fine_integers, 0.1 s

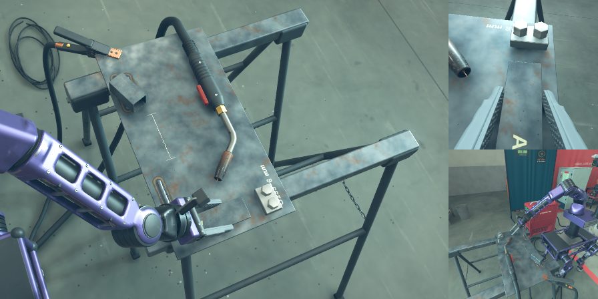R 717 -46 821, 75 0 -66, 1 -100 1, 49. Camera 478 -248 1754, 30 33 -90, 90 -41 15
71688,-4639,82053,28631,130,12845,4935

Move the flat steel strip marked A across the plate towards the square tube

71687,-4638,82456,28620,135,12839,3973
